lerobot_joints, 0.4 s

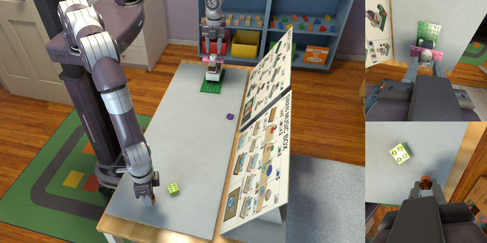R joints 48 80 -2 75 -1 27 -67, 383 -545 57, 0 -1 -100, 34 -94 1, 31. L joints -5 38 23 97 0 22 -83, 446 156 189, -1 1 -100, -100 -4 1, 39. Torso joints 810. Base. Camera 674 -967 873, -24 67 -70, 96 28 -6
{"right_j1.pos": 47.6, "right_j2.pos": 79.5, "right_j3.pos": -1.6, "right_j4.pos": 74.5, "right_j5.pos": -0.9, "right_j6.pos": 26.7, "right_j7.pos": -66.7, "right_grip.pos": 32, "left_j1.pos": -4.6, "left_j2.pos": 38.1, "left_j3.pos": 22.7, "left_j4.pos": 97.2, "left_j5.pos": -0.3, "left_j6.pos": 22.3, "left_j7.pos": -82.9, "left_grip.pos": 42, "t1.pos": 810.4, "forward.pos": 0.0, "left.pos": 0.0, "turn_left.pos": 0.0}

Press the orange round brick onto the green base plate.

{"right_j1.pos": 35.5, "right_j2.pos": 65.7, "right_j3.pos": 6.4, "right_j4.pos": 94.7, "right_j5.pos": 0.8, "right_j6.pos": 12.9, "right_j7.pos": -70.4, "right_grip.pos": 0, "left_j1.pos": 7.2, "left_j2.pos": 40.7, "left_j3.pos": 24.4, "left_j4.pos": 96.2, "left_j5.pos": -0.3, "left_j6.pos": 19.1, "left_j7.pos": -94.8, "left_grip.pos": 42, "t1.pos": 810.4, "forward.pos": -0.1, "left.pos": 0.0, "turn_left.pos": 0.0}
